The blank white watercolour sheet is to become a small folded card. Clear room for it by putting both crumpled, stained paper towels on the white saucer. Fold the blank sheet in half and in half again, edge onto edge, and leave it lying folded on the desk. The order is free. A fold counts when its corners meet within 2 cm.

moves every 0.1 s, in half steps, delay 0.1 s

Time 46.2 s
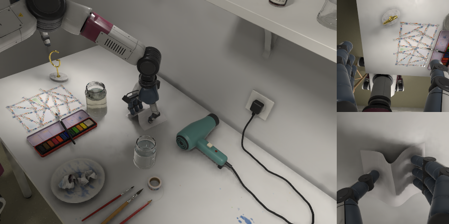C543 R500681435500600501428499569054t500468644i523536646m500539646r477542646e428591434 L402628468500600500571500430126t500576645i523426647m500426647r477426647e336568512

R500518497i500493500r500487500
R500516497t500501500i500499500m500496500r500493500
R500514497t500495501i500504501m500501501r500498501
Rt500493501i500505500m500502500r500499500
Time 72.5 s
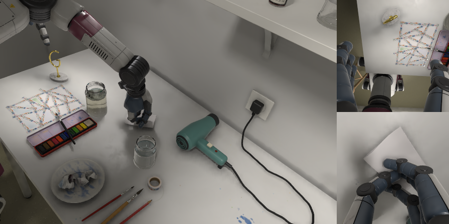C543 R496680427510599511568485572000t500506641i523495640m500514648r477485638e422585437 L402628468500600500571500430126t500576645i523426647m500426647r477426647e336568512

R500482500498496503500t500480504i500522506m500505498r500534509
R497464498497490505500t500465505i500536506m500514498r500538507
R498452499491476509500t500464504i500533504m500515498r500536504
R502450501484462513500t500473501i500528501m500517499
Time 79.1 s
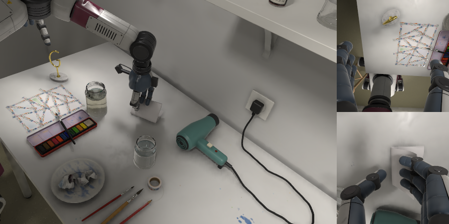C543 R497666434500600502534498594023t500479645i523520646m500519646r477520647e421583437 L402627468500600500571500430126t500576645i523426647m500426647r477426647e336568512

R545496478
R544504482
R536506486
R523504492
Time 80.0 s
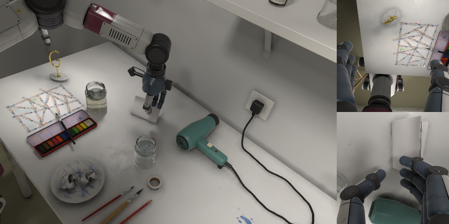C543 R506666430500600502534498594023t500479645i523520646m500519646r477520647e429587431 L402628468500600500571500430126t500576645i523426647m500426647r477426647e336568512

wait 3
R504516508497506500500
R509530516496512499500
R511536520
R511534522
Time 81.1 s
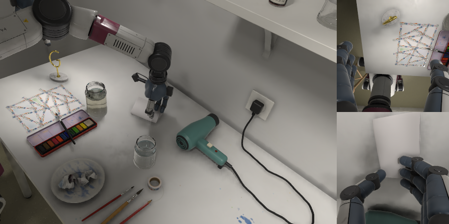C543 R509678436503600507539492592023t500479645i523520646m500519646r477520647e432593431 L402628468500600500571500430126t500576645i523426647m500426647r477426647e336568512

R498518496529500486500
R499516494525500488500
R500512497515500493500
hold
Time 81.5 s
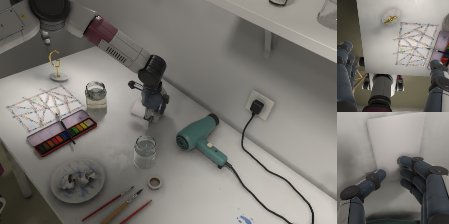C543 R509680436511596525538473589022t500480644i523521647m500519646r477520647e432587429 L402628468500600500571500430126t500576645i523426647m500426647r477426647e336568512

hold
Rt500497501
hold
R500512503i500499500
R502518504502500501500t500496501i500498500
R502522504t500496502
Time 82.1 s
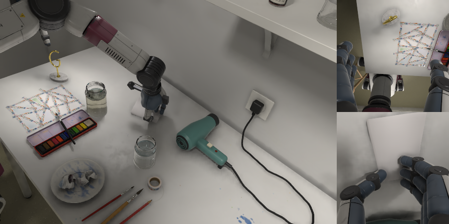C543 R509680436511596524538473589021t500480644i523521647m500519646r477520647e433587429 L402628468500600500571500430126t500576645i523426647m500426647r477426647e336568512

R503528507t500495502
R503532507t500494503
R503534507t500492504
R503534507t500490505i500497500
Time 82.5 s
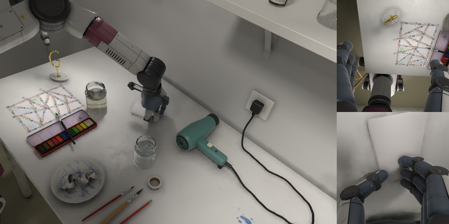C543 R509681436511596524538473589018t500484642i523521647m500519646r477520647e433589428 L402628467500600500571500430126t500576645i523426647m500426647r477426647e336568512

Rt500488506
Rt500486506
Rt500484507i500496499
Rt500483507i500495499
R503506502499500502500t500482507
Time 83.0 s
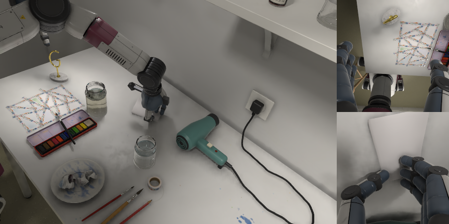C543 R509681436511596524538474589017t500484643i523521647m500519646r477520647e433589428 L402628468500600500571500430126t500576645i523426647m500426647r477426647e336569512

R504504505496500502500t500481507i500495498
R501500506490500503500t500480506
R499492504481500509500
R500482503474500513500t500484503i500501500
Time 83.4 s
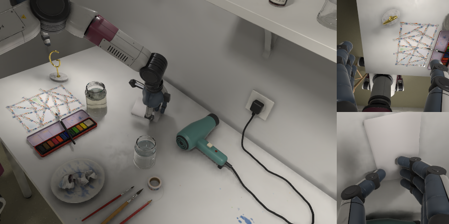C543 R509679437507598517539482590030t500472648i523515645m500519646r477520647e432590430 L402628468500600500571500430126t500576645i523426647m500426647r477426647e336568512

R500472497472500512500t500491501i500502501
R495466489476500510500t500505498i500503501
R491466481487500505500t500512497i500503502
R489468480t500513496i500503501
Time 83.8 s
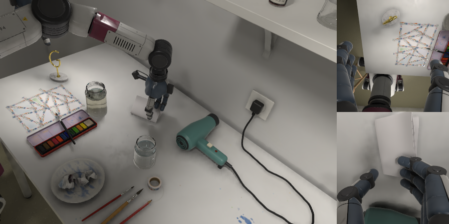C543 R508671434500600501539499592030t500471647i523519646m500520646r477520647e432592431 L402627468500600500571500430126t500576645i523426647m500426647r477426647e336568512

R476466488
R461468500
R448480512497500500500
R443494521
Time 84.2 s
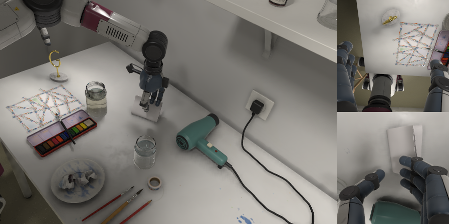C543 R501665434501600501539499592025t500477645i523520647m500520646r477520647e424585435 L402627468500600500571500430126t500576645i523426647m500426647r477426647e336568512

R453502521
R465504515
R483504507
R493502503
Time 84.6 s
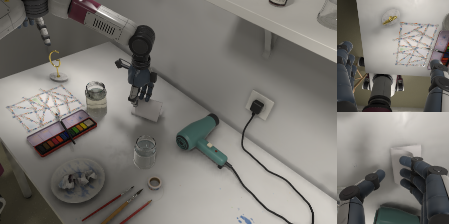C543 R493665437501600501539499592024t500478645i523520647m500520646r477520647e417583440 L402627468500600500571500430126t500576645i523426647m500426647r477426647e336568512

hold
hold
R506504495500498500500t500496500i500505500m500505500r500505500
R512506489500496500500t500488500i500513500m500513500r500513500
R515506486499496502500t500485500i500515500m500516500r500515500e519500487
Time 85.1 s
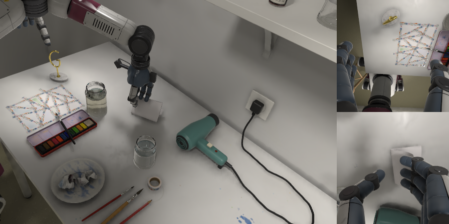C543 R495666436500600500538499593037t500472645i523527647m500527646r477527647e418583439 L402628468500600500571500430126t500576645i523426647m500426647r477426647e336568512

R514504488499496502500i500512500m500512500
R515504486500496500500
R514506488500496500500
R512510489500496500500
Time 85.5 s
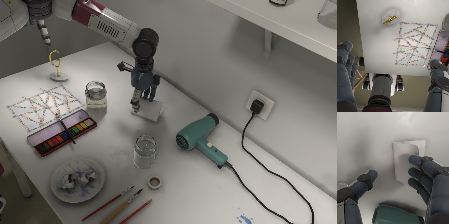C543 R497667434500600500535500594054t500463645i523535647m500535646r477535647e422583437 L402628468500600500571500430126t500576645i523426647m500426647r477426647e336568512

R511514495r500501500
R508520506
R507526515
R506532519
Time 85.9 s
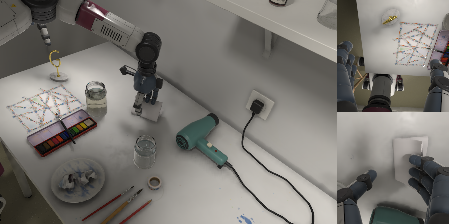C543 R499670434500600500534500594055t500463645i523536647m500536646r477536647e424586436 L402628468500600500571500430126t500576645i523426647m500426647r477426647e336568512

R506536519504500498500
R506536516507500497500
R505536513507500497500
R503532510
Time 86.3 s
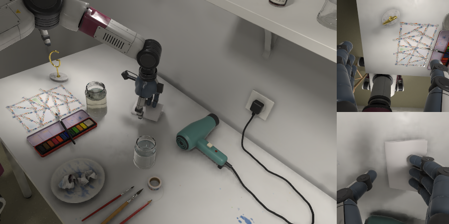C543 R500678438501600504534496594055t500463645i523536647m500536646r477536647e426591436 L402628468500600500571500430126t500576645i523426647m500426647r477426647e336568512

R502526504503500500500
R500516503
R500508500
hold
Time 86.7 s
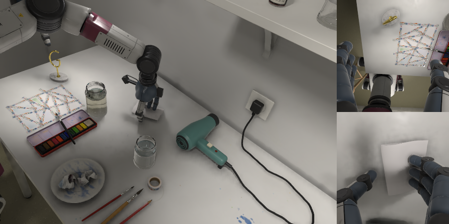C543 R501681439501600505534495594055t500463645i523535647m500536646r477536647e426592436 L402628468500600500571500430126t500576645i523426647m500426647r477426647e336568512

Ri500501500
hold
R500506500
R499510502494500501500
R499514502
R500518500
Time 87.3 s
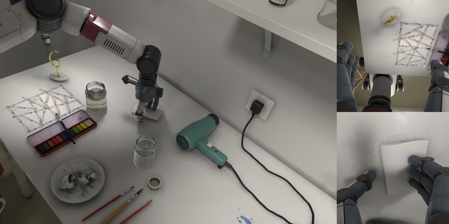C543 R501681439501600503534496594055t500462645i523535646m500535646r477536647e426593436 L402628468500600500571500430126t500576645i523426647m500426647r477426647e336568512

Rr500501500
Ri500502501
R500518500
Rm500501501r500501500
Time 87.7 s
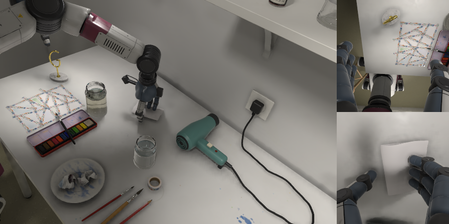C543 R501681439501600503534496594055t500462645i523536646m500536646r477536646e426594436 L402628468500600500571500430126t500576645i523426647m500426647r477426647e336568512

hold
R498518499t500503501i500498501m500498501r500498501
R498518496t500508499i500497500m500496500r500496500
R497518493t500520496i500490499m500490499r500490499
R496520492t500531490i500483497m500483497r500483497
R497518490t500528491i500483497m500484497r500484497
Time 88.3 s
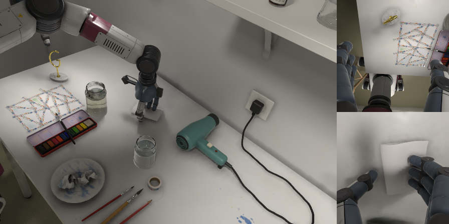C543 R501681438502600504534496594042t500472643i523532645m500531646r477531646e426593436 L402628468500600500571500430126t500576645i523426647m500426647r477426647e336568512

R495518487496500502500t500489503i500503502m500503502r500504502
R495518487t500480505m500507502r500507502
R494520488t500477505i500507503m500508502r500508502
R495520489t500485502i500505502m500506501r500507501
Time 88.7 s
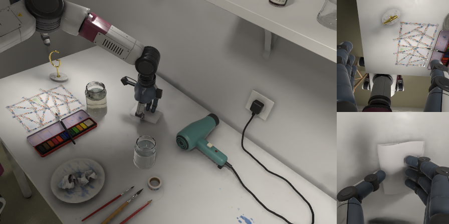C543 R500681436502600504534495594045t500469644i523532646m500532646r477532646e426592436 L402628468500600500571500430126t500576645i523426647m500426647r477426647e336568512

R495522489t500489501i500504501r500505501
R495522489t500491501m500503501
R495524489i500501501
R495524489i500499501m500500501r500501501
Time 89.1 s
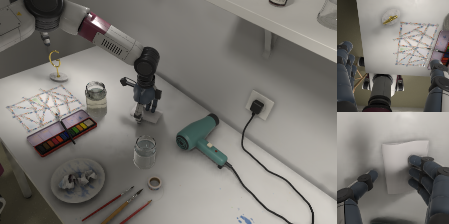C543 R499681435502600504534496594055t500464645i523537647m500536647r477536647e426592436 L402628468500600500571500430126t500576645i523426647m500426647r477426647e336568512

Ri500498501r500499501
R496524492t500495501i500496500m500497500
Ri500495500m500496500r500497500
Rt500496501i500494500m500495500r500496500
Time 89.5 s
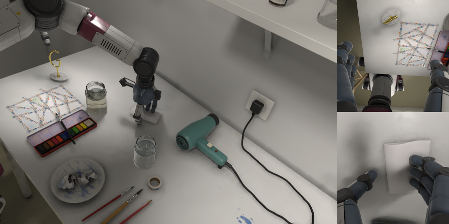C543 R499681435502600504534495594055t500464645i523536647m500536647r477536647e426591436 L402628468500600500571500430126t500576645i523426647m500426647r477426647e336568512

Ri500494500m500495499r500495499
R503506500499500502500i500494500m500494499
R500512497493500503500t500497501i500494500r500495499
R498520496487500505500i500495500m500496500r500497500
R495520494t500500501m500498500
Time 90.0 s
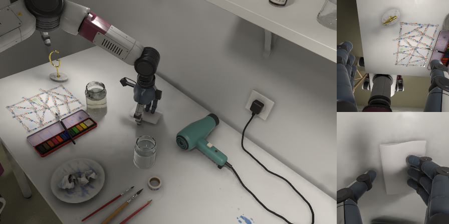C543 R499681435501600501534499594053t500461646i523532646m500532646r477532646e426593437 L402627468500600500571500430126t500576645i523426647m500426647r477426647e336568512

R497520493493500503500t500503500
Rt500504499
Rt500504499i500498501m500500501
Rt500502499i500497501m500499501r500498501
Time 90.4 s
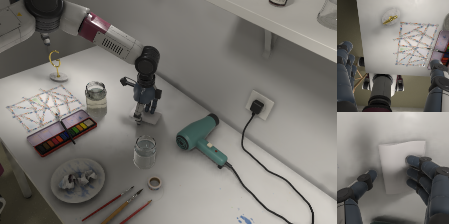C543 R499681435501600500534499594049t500465645i523532646m500532646r477532646e426593437 L402628468500600500571500430126t500576645i523426647m500426647r477426647e336568512

Rt500506500i500495501m500495501r500495501
hold
Rt500505500m500495500r500495500
Rt500505500i500495500m500495500r500495500
R496522495t500504499i500499500m500498500r500498500
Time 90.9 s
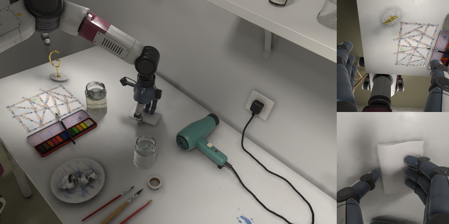C543 R499681435501600500534499594040t500470645i523528646m500528646r477527647e426593437 L402628468500600500571500430126t500576645i523426647m500426647r477426647e336568512

Rt500515496i500493499m500493499r500492499
Rt500505499i500499501m500498500r500498500
Rt500515495i500493499m500492498r500492498
R496522495t500522491i500487497m500487497r500486496
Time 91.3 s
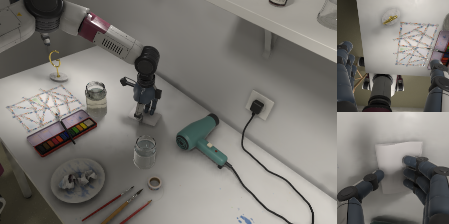C543 R499681435501600500534500594031t500477644i523526645m500526646r477525646e425593437 L402628468500600500571500430126t500576645i523426647m500426647r477426647e336568512

R496524495t500521492i500488498r500487497
Rt500515495i500490499m500490498r500490498
Rt500510497i500491499m500491499r500497500
Rt500506499i500493500m500493500r500502502
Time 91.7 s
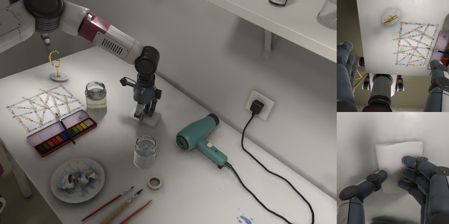C543 R499681435501600500534500594026t500481643i523526645m500525646r477515644e426593437 L402628468500600500571500430126t500576645i523426647m500426647r477426647e336568512

Rt500503500i500494500m500494500r500504502
Rt500501501i500495501m500495500
R503504500500500500500t500500501i500496501m500496500r500505502
R500504497499500502500t500497501i500498500m500498500r500507501
R496506495496500502500t500492501i500502500m500503500r500511502
R495504494t500489501i500504500m500507500r500512501
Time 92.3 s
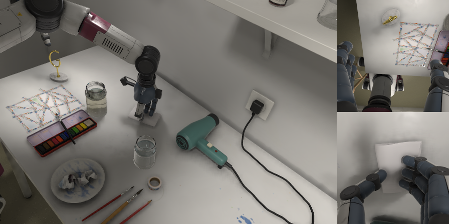C543 R499681434500600500534500594025t500480644i523525646m500523646r477519645e425593437 L402628468500600500571500430126t500576645i523426647m500426647r477426647e336568512

R496506492500500500500t500488501i500505500r500510501
R497506493503498500500m500505501r500508501
R499506494504500498500t500496501i500503501r500506501
R500508497504500498500m500501501r500505501
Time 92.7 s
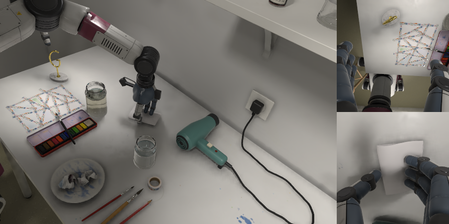C543 R499680433501600501534499594043t500469645i523530646m500530647r477529646e425591437 L402627468500600500571500430126t500576645i523426647m500426647r477426647e336568512

R500508497504500498500m500499500
hold
Rr500501500
R500506500499500502500i500499500m500499499
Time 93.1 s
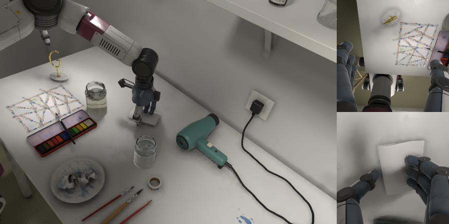C543 R498681433502600504534495594044t500468645i523531647m500530647r477532647e425590437 L402627468500600500571500430126t500576645i523426647m500426647r477426647e336568512

Rr500499500
hold
R500510500r500499500
R500514500
R500520500r500498499
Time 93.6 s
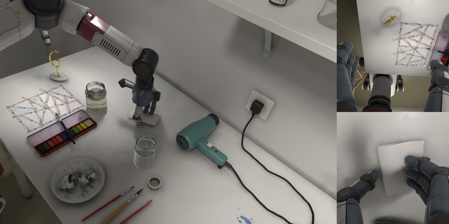C543 R499681433502600504534496594043t500468645i523530646m500529646r477531647e425591436 L402627468500600500571500430126t500576645i523426647m500426647r477426647e336568512

R500526500
R500528500t500501500r500498500
Rt500501500r500498500
Rm500500501
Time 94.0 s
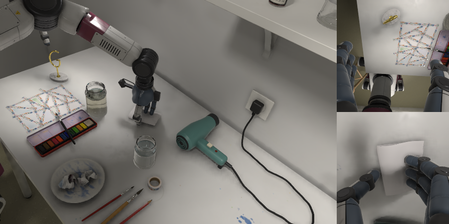C543 R499681433502600504534496594043t500468645i523530646m500529646r477531646e425591436 L402628468500600500571500430126t500576645i523426647m500426647r477426647e336568512

Rt500502500r500497500
hold
Rt500505500i500496501m500496501r500495500
Rt500512500i500489500m500489500r500488500
Rm500489500
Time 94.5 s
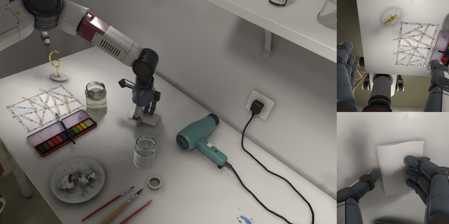C543 R499681433502600504534496594038t500469645i523527646m500525647r477527647e425591436 L402628468500600500571500430126t500576645i523426647m500426647r477426647e336568512

Rt500512500i500492500m500489500r500488500
R498530499t500508498i500497500m500497499r500496499
R498534499t500521493i500491498m500490497r500490497
Rt500533486i500484495m500484494r500483494
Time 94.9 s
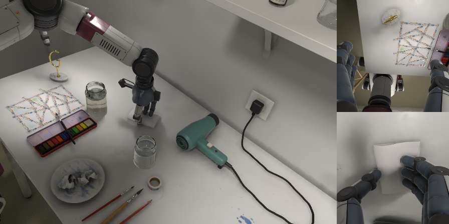C543 R499681433502600504534496594030t500474644i523523646m500521646r477523646e425591437 L402628468500600500571500430126t500576645i523426647m500426647r477426647e336568512

R498534499t500534485i500482495m500482494r500481494
R498534499t500531486i500483495r500484495
Rm500490497
R499534504i500479495
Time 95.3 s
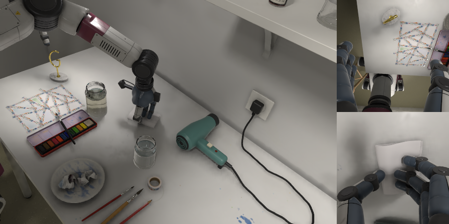C543 R499681432502600505534495594013t500478643i523526645m500509642r477509642e426591436 L402628467500600500571500430126t500576645i523426647m500426647r477426647e336568512

Rt500528487
hold
R504506501500500500500
R503506502497500500500t500523491i500482496m500498500r500499500
R501508506494502501500t500513496i500488498m500500501r500501501
R497496508492502501500t500500502i500494500m500502502r500502502
